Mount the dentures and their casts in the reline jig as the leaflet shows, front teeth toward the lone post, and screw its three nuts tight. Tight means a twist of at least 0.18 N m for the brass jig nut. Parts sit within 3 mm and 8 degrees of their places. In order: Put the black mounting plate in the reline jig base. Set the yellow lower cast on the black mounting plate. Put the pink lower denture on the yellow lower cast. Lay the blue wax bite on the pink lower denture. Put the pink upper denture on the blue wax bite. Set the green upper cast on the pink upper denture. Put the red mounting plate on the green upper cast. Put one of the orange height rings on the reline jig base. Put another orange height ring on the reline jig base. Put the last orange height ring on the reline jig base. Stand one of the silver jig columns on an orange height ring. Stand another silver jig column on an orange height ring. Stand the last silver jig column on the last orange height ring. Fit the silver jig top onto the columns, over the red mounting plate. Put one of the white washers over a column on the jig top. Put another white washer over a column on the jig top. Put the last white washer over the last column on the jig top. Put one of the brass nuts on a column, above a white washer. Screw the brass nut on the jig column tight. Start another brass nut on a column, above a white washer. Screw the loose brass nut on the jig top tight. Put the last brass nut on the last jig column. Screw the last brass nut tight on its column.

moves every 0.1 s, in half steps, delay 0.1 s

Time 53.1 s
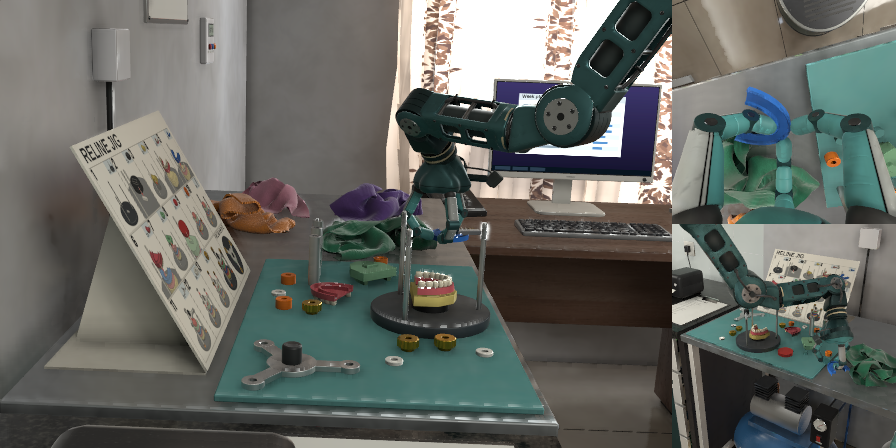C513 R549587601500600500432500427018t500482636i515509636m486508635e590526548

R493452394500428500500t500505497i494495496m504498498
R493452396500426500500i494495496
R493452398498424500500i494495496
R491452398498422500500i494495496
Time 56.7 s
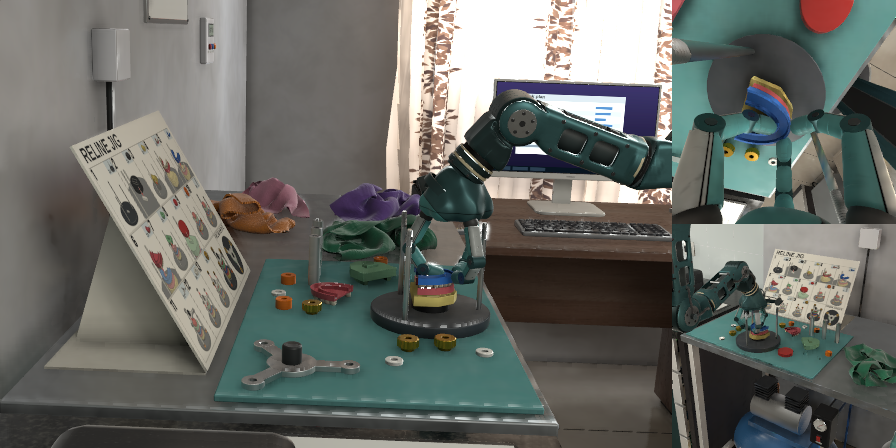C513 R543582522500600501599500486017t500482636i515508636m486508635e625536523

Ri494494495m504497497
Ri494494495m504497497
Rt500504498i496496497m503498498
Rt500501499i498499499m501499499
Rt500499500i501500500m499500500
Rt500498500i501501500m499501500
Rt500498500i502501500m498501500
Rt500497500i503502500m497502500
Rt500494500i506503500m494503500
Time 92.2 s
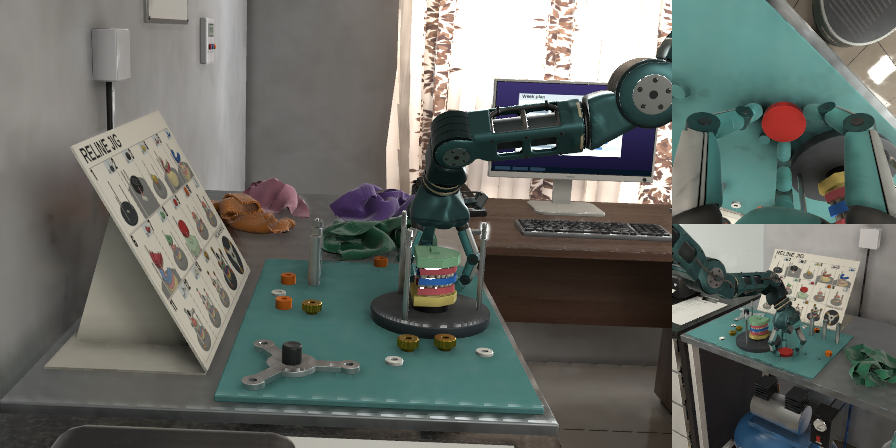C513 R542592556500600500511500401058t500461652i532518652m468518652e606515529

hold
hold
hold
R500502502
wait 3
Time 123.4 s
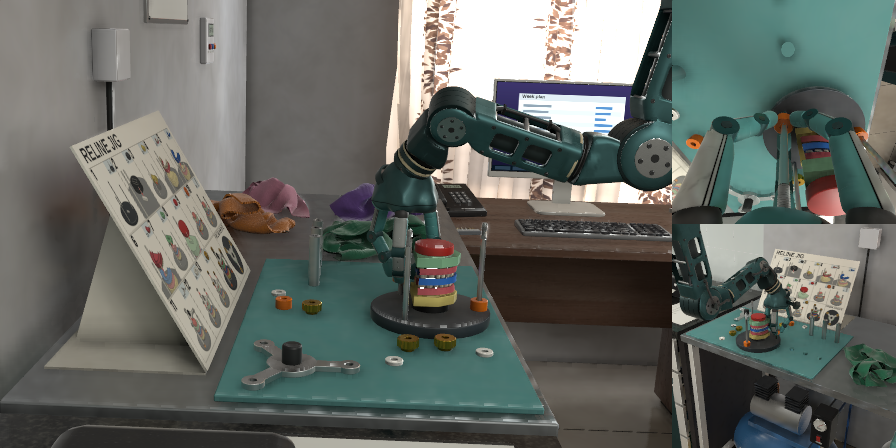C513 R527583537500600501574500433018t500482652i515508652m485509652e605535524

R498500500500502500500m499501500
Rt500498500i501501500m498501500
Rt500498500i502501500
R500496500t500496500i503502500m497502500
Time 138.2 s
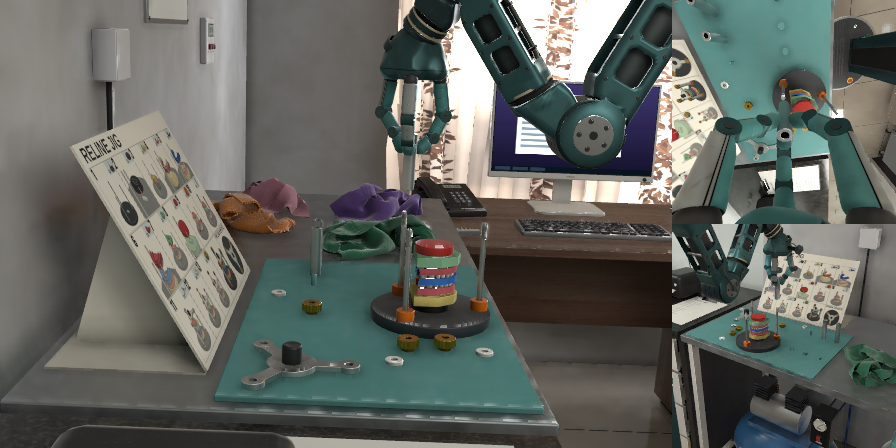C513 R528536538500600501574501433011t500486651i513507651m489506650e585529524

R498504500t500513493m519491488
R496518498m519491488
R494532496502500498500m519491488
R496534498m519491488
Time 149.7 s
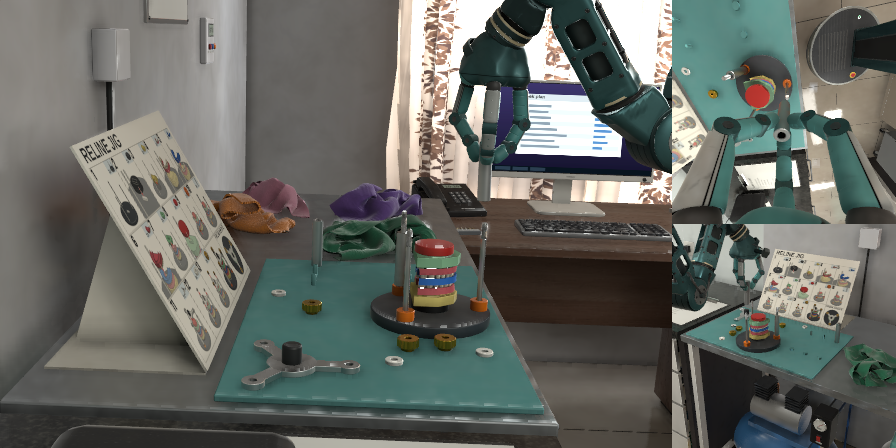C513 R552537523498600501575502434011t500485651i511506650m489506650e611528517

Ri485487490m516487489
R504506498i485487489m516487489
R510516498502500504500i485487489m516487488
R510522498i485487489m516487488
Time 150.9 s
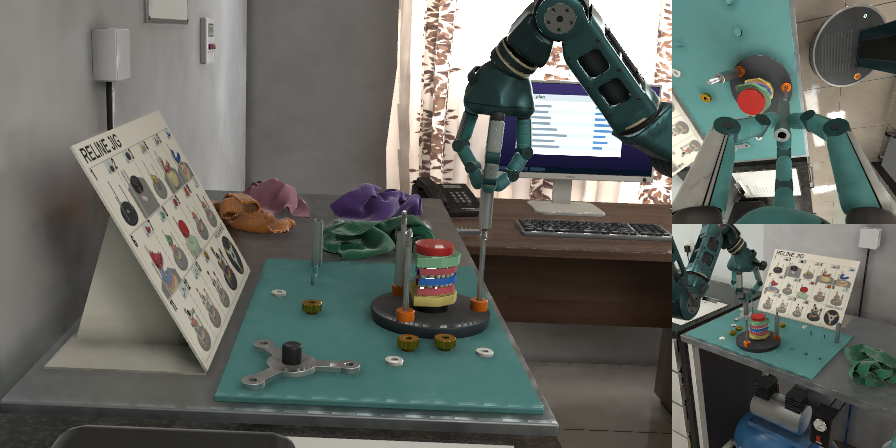C513 R554546522496600502575504434011t500485651i511506650m489506650e619532518

Ri486486489m515487489
R500500500500502500500t500517491i486486489m515487489
R500522500500518500500i486486489m515487489
R498550500500540500500i486486489m515487488
R500564500500558500500i486486489m515487488
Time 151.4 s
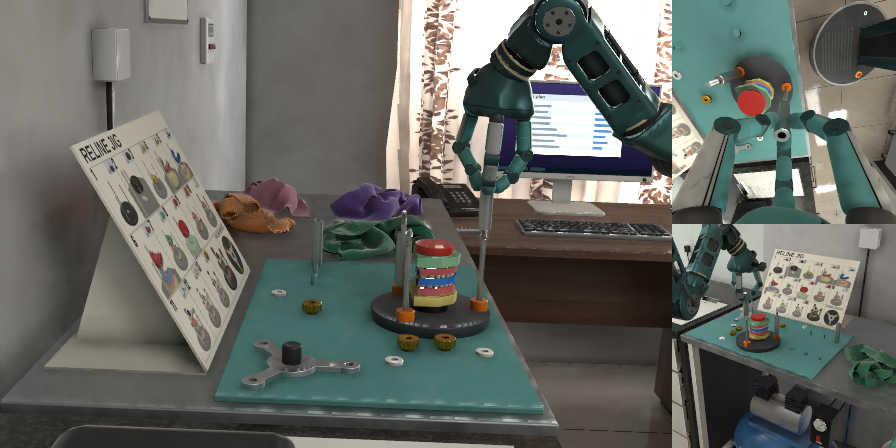C513 R554548522496600502571504430011t500485651i511506650m489506650e620532517

R500566498500568500500i486486489m515487488
R500572500502554500500i486486489m515487489
R500574500502530500500t500517490i486486489m515487489
R502562500i486486489m514487489
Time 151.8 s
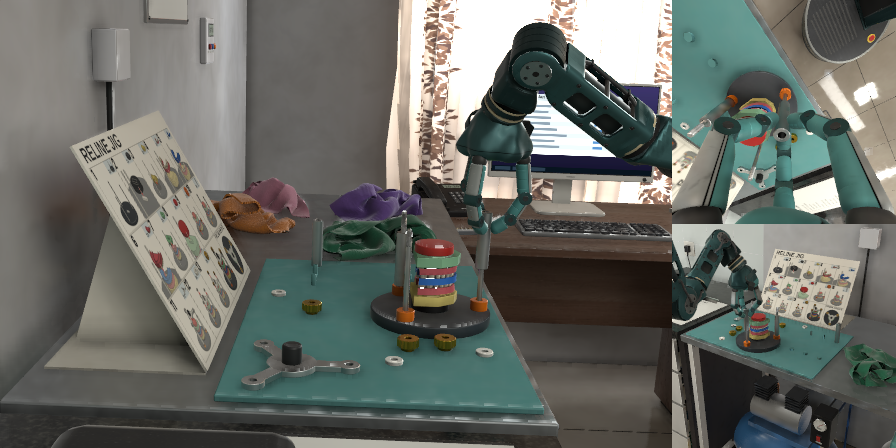C513 R554563522498600504536504407011t500485651i511506650m489506650e621532516

R502538500i486486489m514487489
R500518500i486486489m514487489
Ri486486489m515487489
Ri486486489m514487489
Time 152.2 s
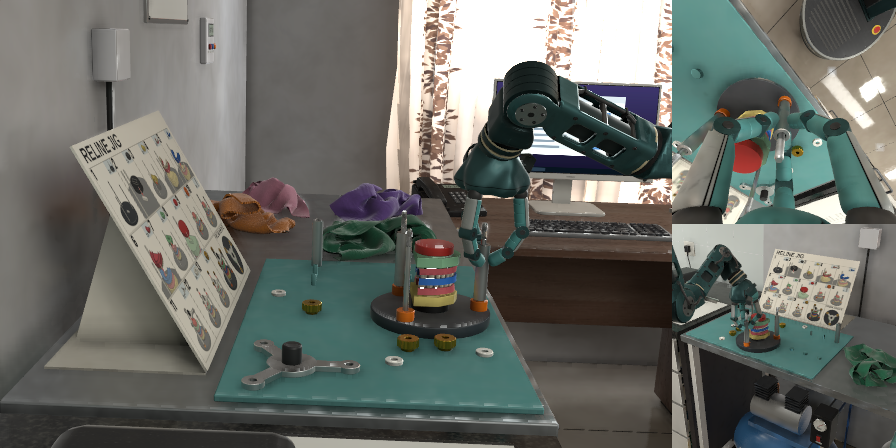C513 R554572522498600504531505405011t500485651i511506650m489506650e623533517

Ri486486489m514487489
Rt500515492i488489491m513489491
R500500500500502500500t500506497i495495497m505495497
Rt500499500i501500500m499500500
R500500500500502500500t500499500
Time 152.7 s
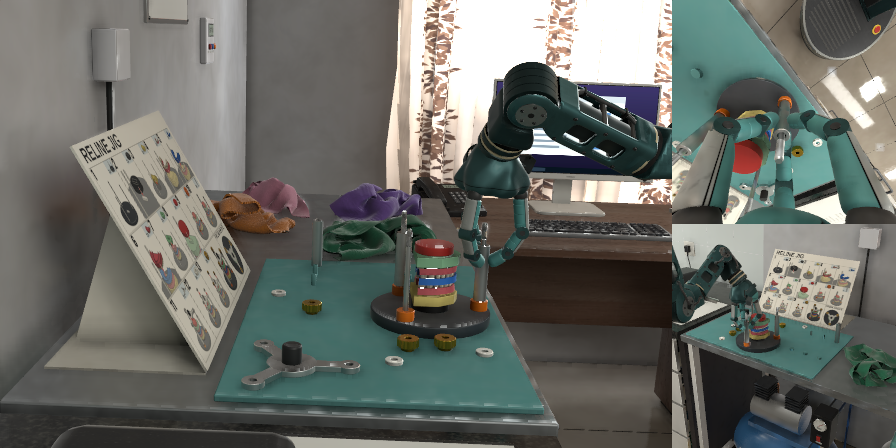C513 R554572522498600504531505405011t500484651i511507650m489507650e623533517

Rt500499500i501501500m499501500
Rt500499500i501501500m499501500
hold
R500480500500508500500
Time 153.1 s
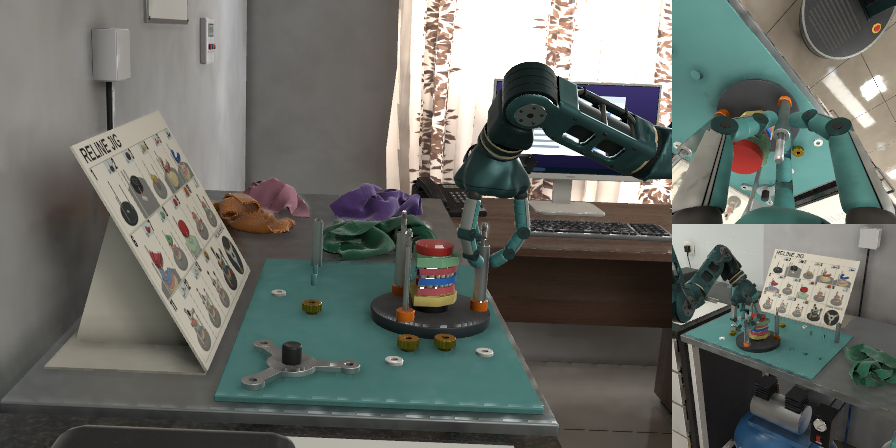C513 R554572522498600504530505405016t500482651i513508650m487508650e623533517

R500456500500514500500
R498438498500506500500
R498430498500488500500i502501500m498501500
R490414498496470504500t500498501i503502501m497502501
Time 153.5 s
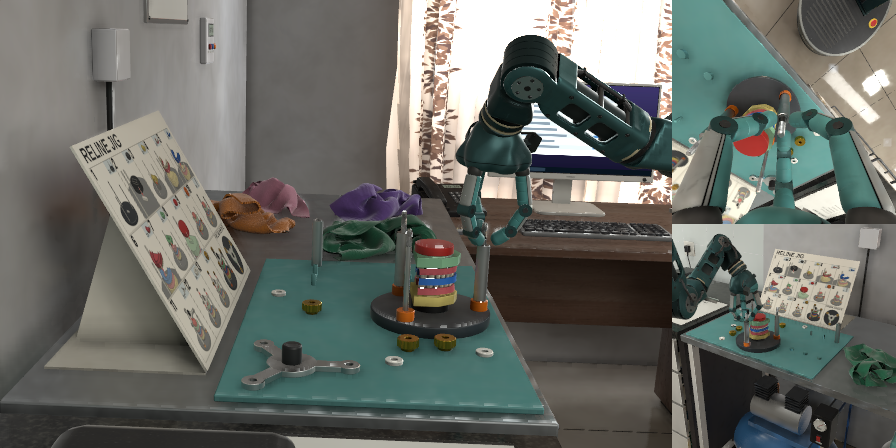C513 R554562522498600504526505404017t500482651i514508650m486508651e619532516

R480402498492458508500t500497501i504502501m496502501
R454424495482482520500t500497501i504502502m496502502
R422460489467522534500
R402486491455550541500i502501501
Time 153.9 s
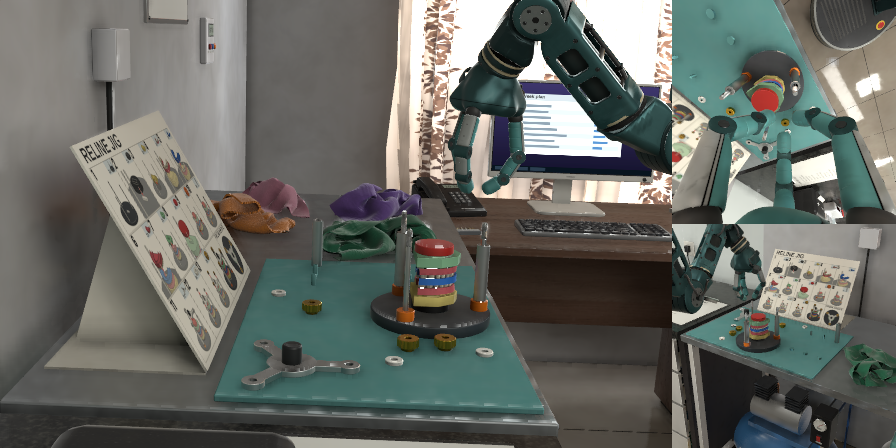C513 R546545521486599494540500409024t500479652i518510652m482510652e613529516

R394494498449564543500t500499500
R396492510447572541500
R398486523447576539500
R405482539445576537500
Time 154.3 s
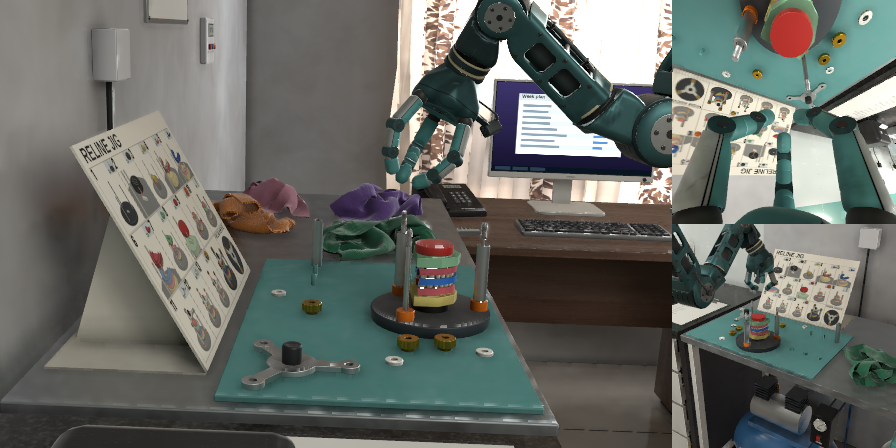C513 R522543521449582475498470405027t500478652i519511652m481511653e607527520

R413480551445578535500
R425482565444580531500
R433486575444580527500
R447492587444582523500
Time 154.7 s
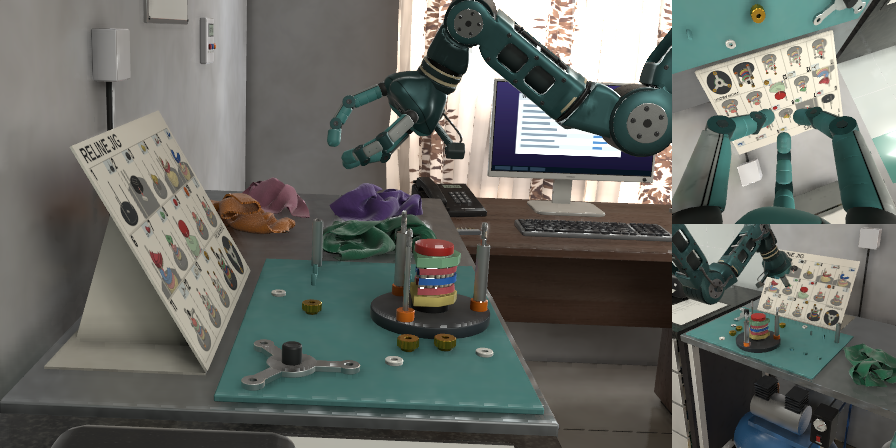C513 R504538533419557485463431438027t500478652i519511652m481511653e603524525

R461494593444582521500
R473500598444582519500
R485506598444582517500
R497516598444582515500
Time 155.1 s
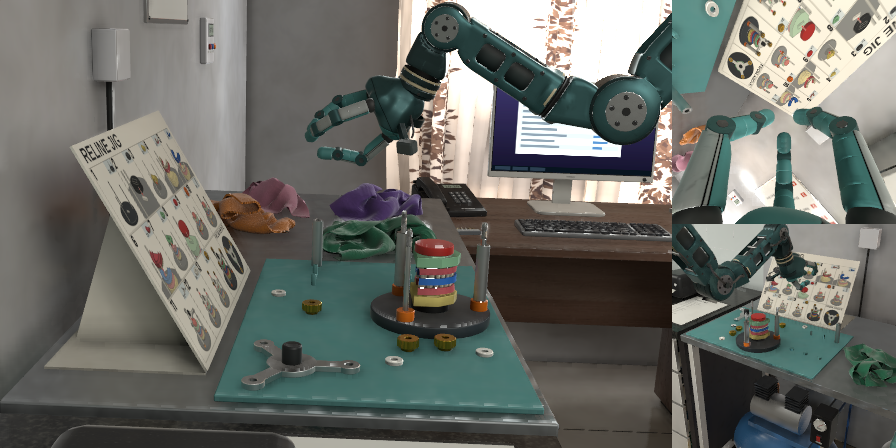C513 R495537554412544517455411499027t500478652i519511652m481511653e599521531

R507524596444582511500
R519530590444582509500
R527532582442582507500
R537540569442582503500
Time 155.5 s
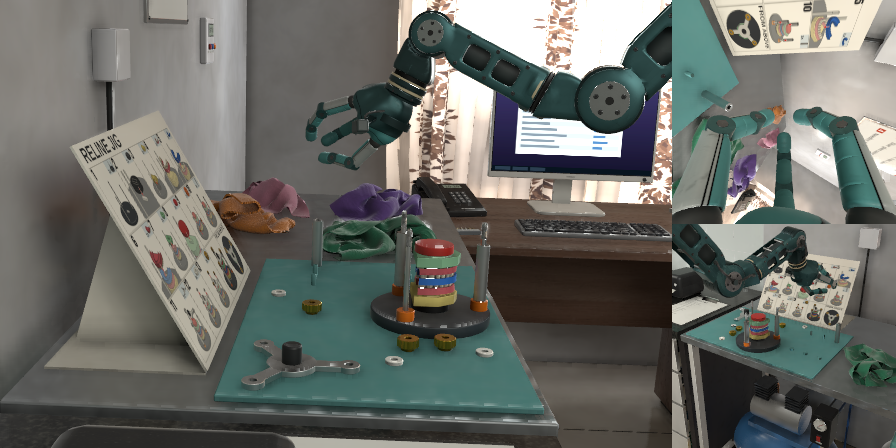C513 R498543575429551548481420557027t500478652i519511652m481511653e596518537

R541542561442582501500
R545544547442580501500
R547544537440580499500
R548542523438580497500
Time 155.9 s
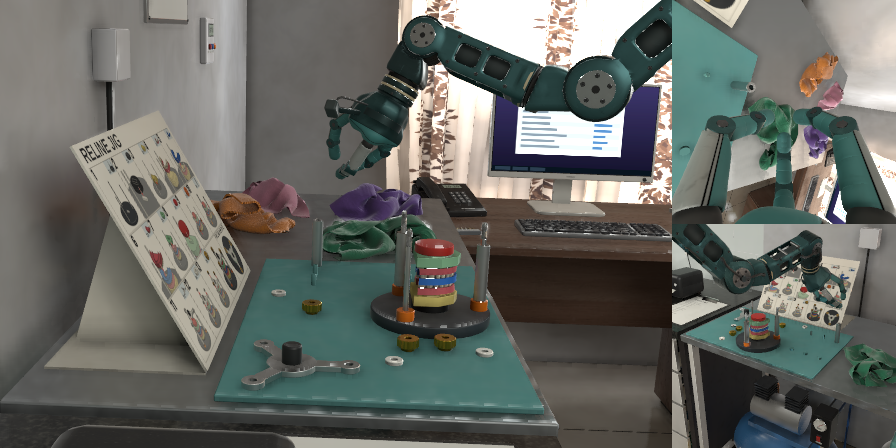C513 R508553587461574554526453584027t500478652i519511652m481511653e595515544

R546538511438580495500
R542532499438578493500
R538524491438576491500
R530516486444568491500
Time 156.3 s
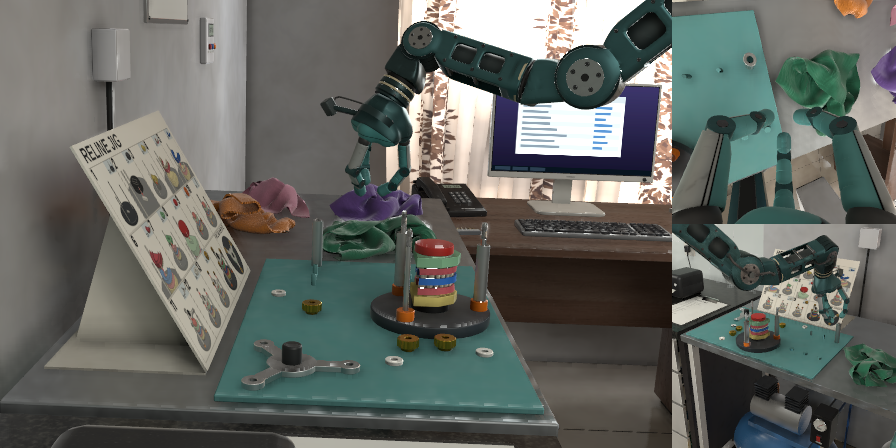C513 R518561588490596528572487568027t500478652i519511652m481511653e594511551

R522508484452556493500
R514502490470534496500
R506500496
R502500498498502500500
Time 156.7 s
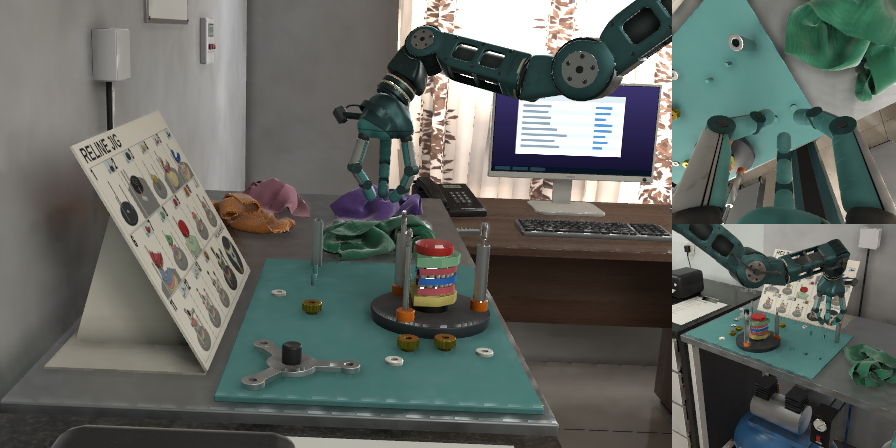C513 R523563585500600500591500541027t500478652i519511652m481511653e594509556

R500500498
hold
B507500500
B521500500
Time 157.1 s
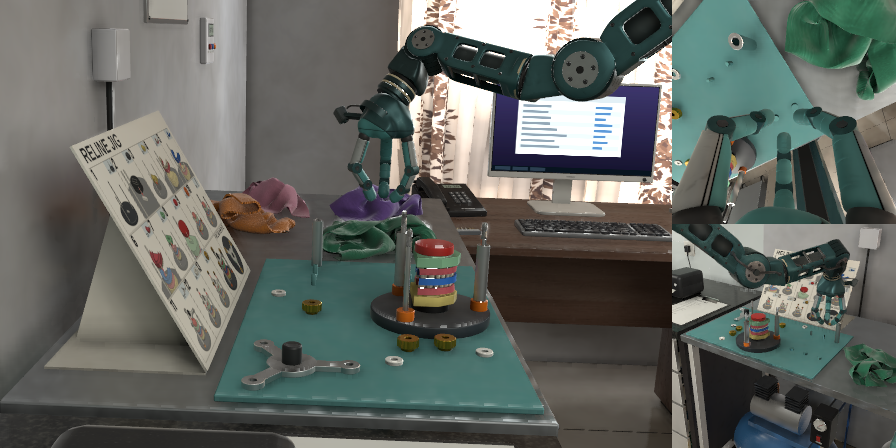C513 R523563584500600500591500541027t500478652i519511652m481511653e594509556

B536500500
B546500500
B550500500
B545500500
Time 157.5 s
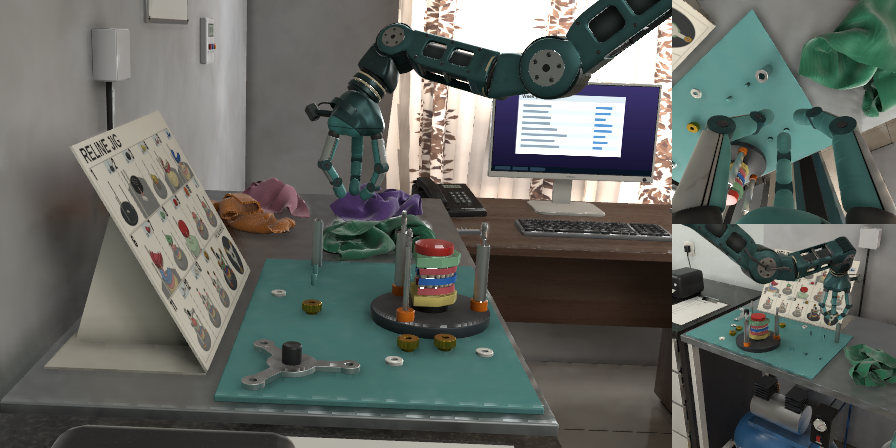C513 R507562585499600500591500541027t500478652i519511652m481511653e581509557

B532500500
B516500500
hold
hold
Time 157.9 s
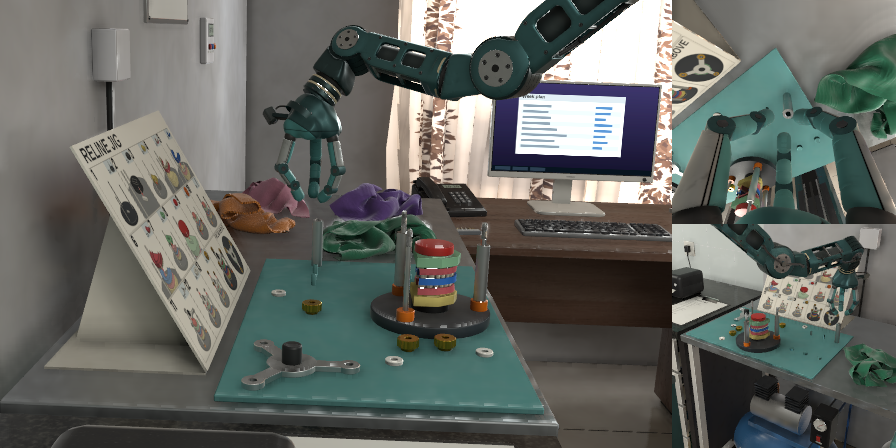C513 R493564586501600500591499541027t500478652i519511652m481511653e566509557

hold
hold
hold
hold
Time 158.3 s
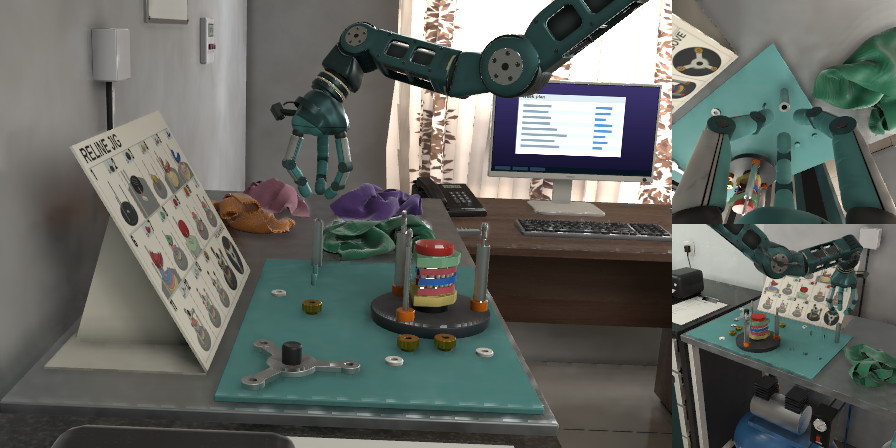C513 R495562586500600500591500541027t500478652i519511652m481511653e567509557

hold
hold
hold
R500524500t500498500i502501500m498501500
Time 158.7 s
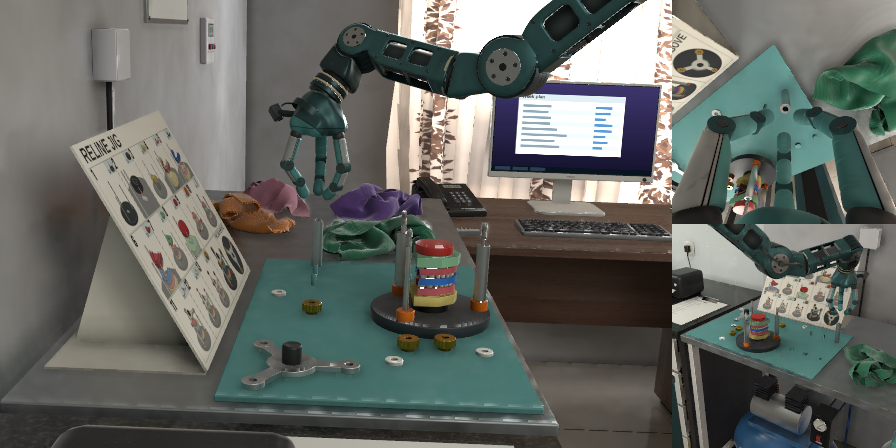C513 R495562585500600500591500541027t500478652i519511652m481511653e567509557

R500546498
R500536498
hold
hold
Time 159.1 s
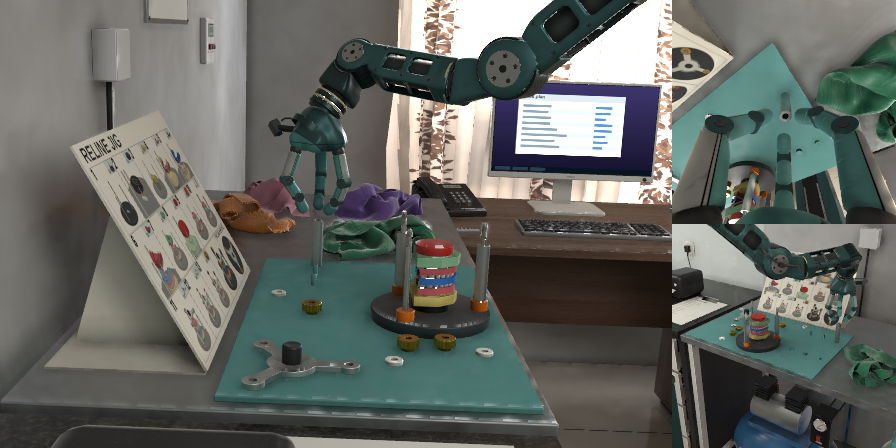C513 R495569585500600500591500541031t500476652i521512652m480512653e567509557

hold
hold
R500502500
hold
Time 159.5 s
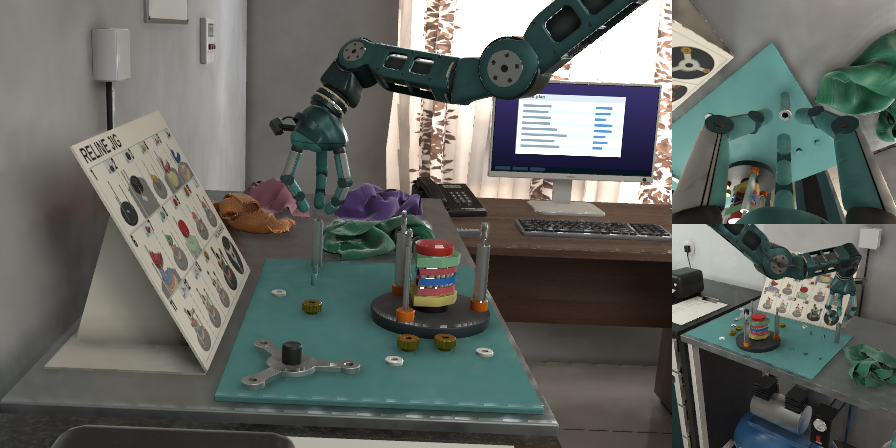C513 R495569585500600500591500541031t500476652i521512652m480512653e567509557

R500502500
hold
R500500500
hold
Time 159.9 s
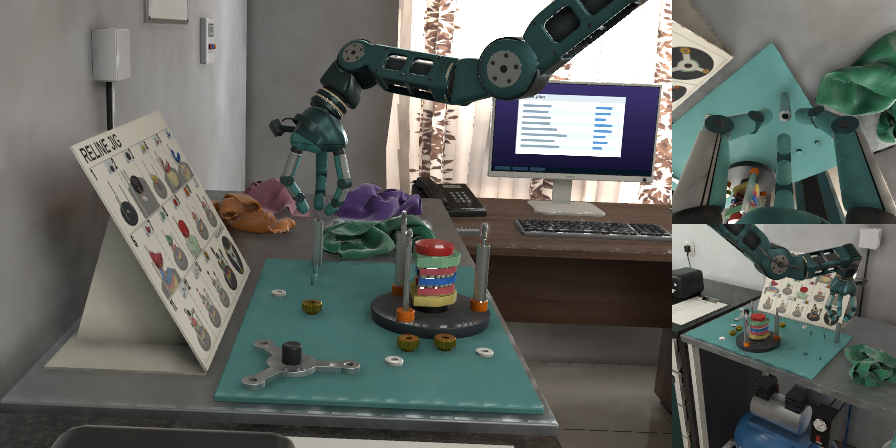C513 R495569585500600500591500541031t500476652i521512652m480512653e567510557

hold
R500522502
R502544504
R504550502
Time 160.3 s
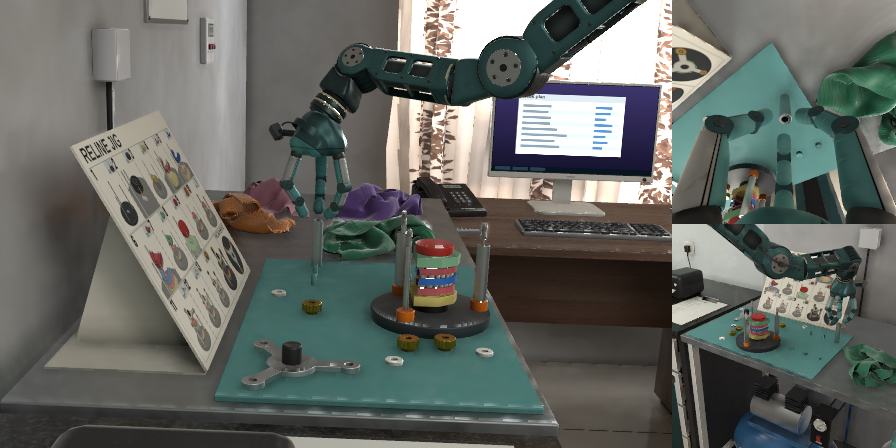C513 R495572586500600500591500541031t500476652i521512652m480512653e567509557

R502542500
R500524500
hold
R500500500
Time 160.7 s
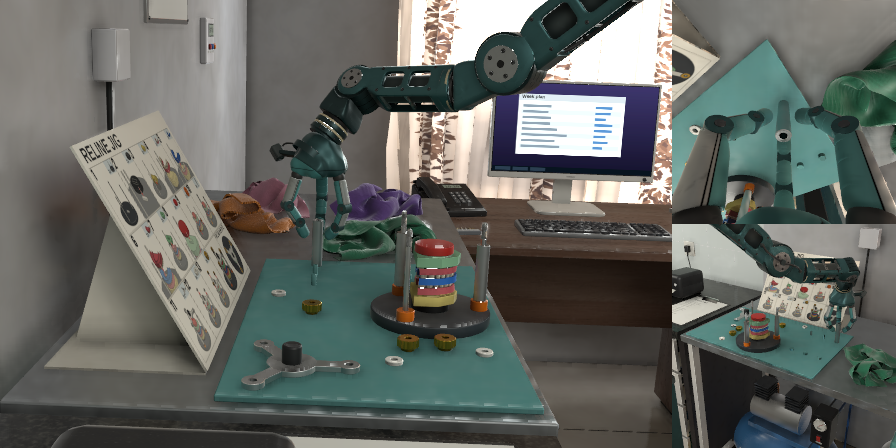C513 R496579586500600500591500541031t500476652i521512652m480512653e566508558

hold
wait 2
R500498500
hold
hold
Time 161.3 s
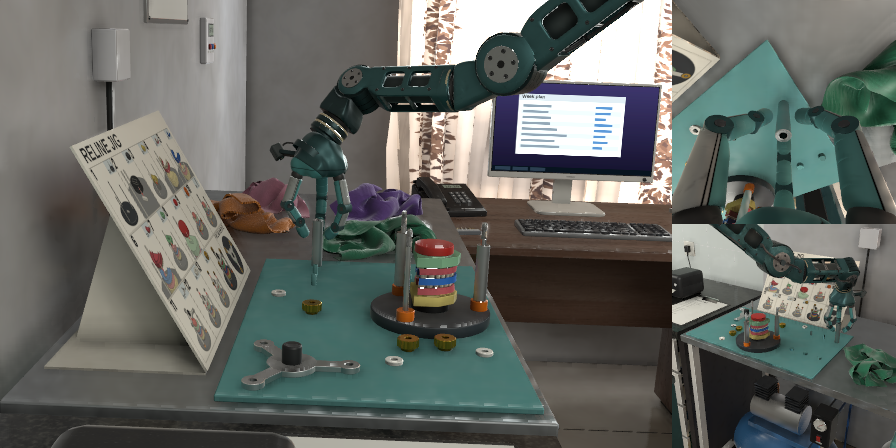C513 R496579586500600500591500541031t500476652i521512652m480512653e566508558

hold
R500498500500502500500t500505500i495497500m505497500
Rt500510500i490494500m510494500
Rt500511500
Rt500504499i493496497m507496497
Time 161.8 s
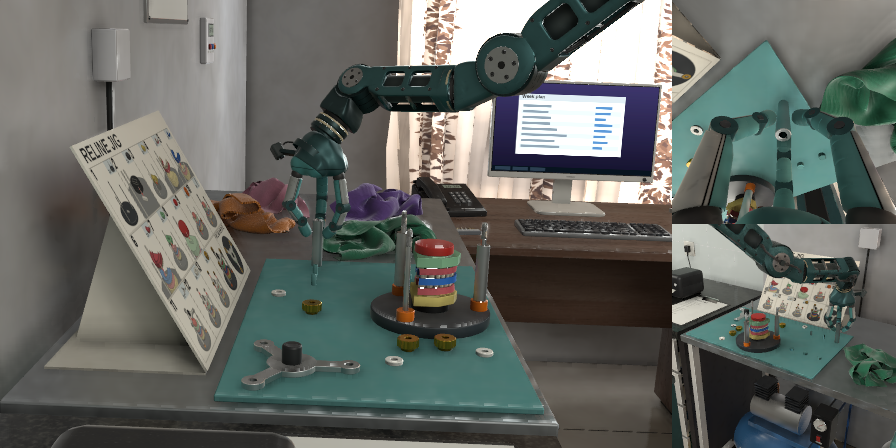C513 R496579586500600500591500540018t500482652i515509653m485509653e566508558

Rt500510495i487492492m514492491
Rt500515491i481489486m521488485
Rt500516492i481489488m520489487
Rt500516492
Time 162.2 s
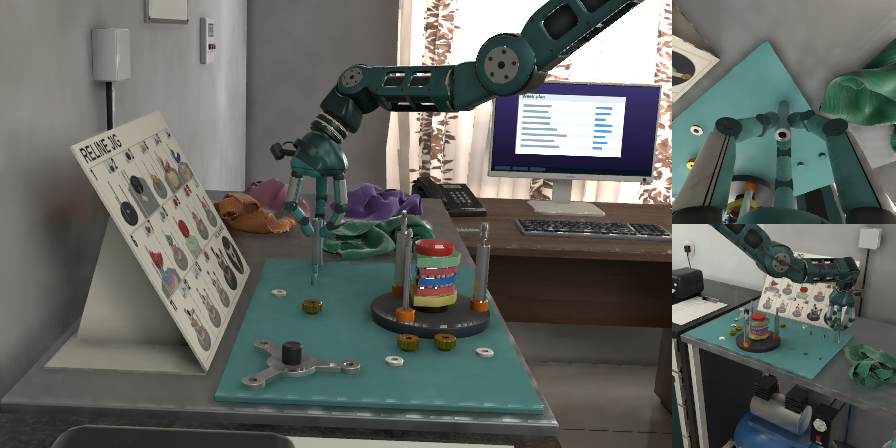C513 R496579586500600500591500540011t500485651i511507651m488507651e566508558

R500500500
R500498500t500517491i482489488m519488487
R500486500i481489488m520488487
R500472498
R502456496t500518490i481488487m520487486
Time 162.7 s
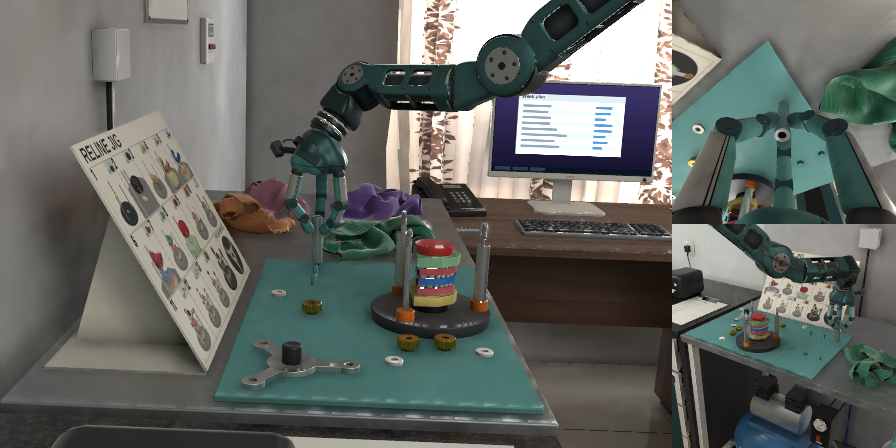C513 R496577586500600500591500540011t500485651i511507651m489507651e566509558

R504440492
R508422480
R513412462
R527432434500496498500
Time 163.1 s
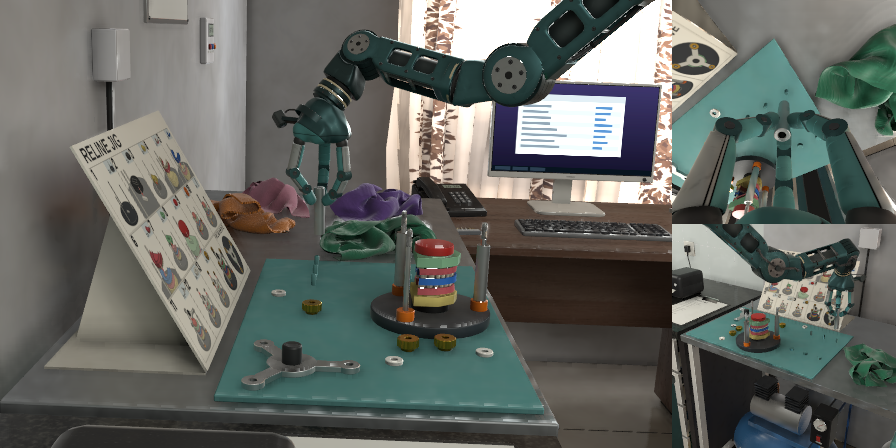C513 R497563583499600500591501540011t500485651i511506651m489507651e569512556

R535454411500494498500i481488487m520487487
R541468401500494498500i481488487m520487487
R543470399498494498500i481488488m519487487
R543472399498492498500i481488488m519487487
